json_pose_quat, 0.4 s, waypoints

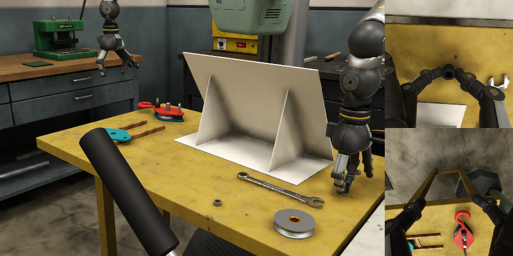R 461 -297 1003, 0 0 -100, -94 -33 0, 72, tips 0 -46 145, 23 103 129, 0 44 147, -23 102 129. L 217 633 882, 0 0 -100, 95 32 0, 15, tips 0 17 145, 23 -90 139, 0 -16 147, -23 -89 140. Base. Camera 864 1139 1263, -44 -84 -32, -89 46 0
{"right": {"position": [0.461, -0.297, 1.003], "rotation": [0.001, 0.816, -0.578, 0.001], "gripper": 0.072, "thumb": [0.000, -0.046, 0.145], "index": [0.023, 0.103, 0.129], "middle": [0.000, 0.044, 0.147], "ring": [-0.023, 0.102, 0.129]}, "left": {"position": [0.217, 0.633, 0.882], "rotation": [0.000, 0.581, 0.814, 0.000], "gripper": 0.015, "thumb": [0.000, 0.017, 0.145], "index": [0.023, -0.090, 0.139], "middle": [0.000, -0.016, 0.147], "ring": [-0.023, -0.089, 0.140]}, "base": [0.000, 0.000, 0.000]}

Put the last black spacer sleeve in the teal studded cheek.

{"right": {"position": [0.461, -0.298, 1.003], "rotation": [-0.005, 0.815, -0.579, -0.004], "index": [0.023, 0.102, 0.129], "ring": [-0.023, 0.103, 0.130]}, "left": {"position": [0.217, 0.633, 0.890], "rotation": [-0.002, 0.581, 0.814, 0.002], "gripper": 0.001, "thumb": [0.000, 0.012, 0.143], "index": [0.023, -0.094, 0.136], "middle": [0.000, -0.007, 0.144], "ring": [-0.023, -0.087, 0.141]}}
